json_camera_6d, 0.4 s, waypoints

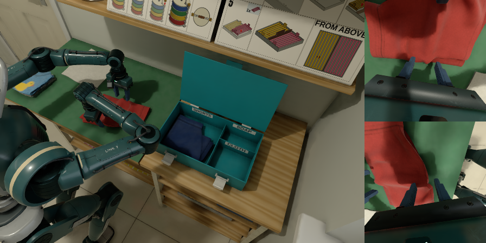R -351 -8 1070, 5 48 87, -21 86 -46, 45. L -287 -122 1151, -6 66 75, -89 -37 26, 50. Base. Camera 1679, 1 -58 -82
{"right": {"position": [-0.351, -0.008, 1.070], "rotation": [0.975, 0.165, -0.146, -0.214, 0.860, -0.463], "gripper": 0.045}, "left": {"position": [-0.287, -0.122, 1.151], "rotation": [-0.442, 0.652, -0.615, -0.895, -0.366, 0.255], "gripper": 0.050}, "base": [0.000, 0.000, 0.000]}

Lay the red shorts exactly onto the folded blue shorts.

{"right": {"position": [-0.348, 0.001, 1.095], "rotation": [0.975, 0.165, -0.146, -0.214, 0.860, -0.463], "gripper": 0.045}, "left": {"position": [-0.286, -0.106, 1.171], "rotation": [-0.442, 0.655, -0.613, -0.895, -0.372, 0.248], "gripper": 0.050}, "base": [0.000, 0.000, 0.000]}
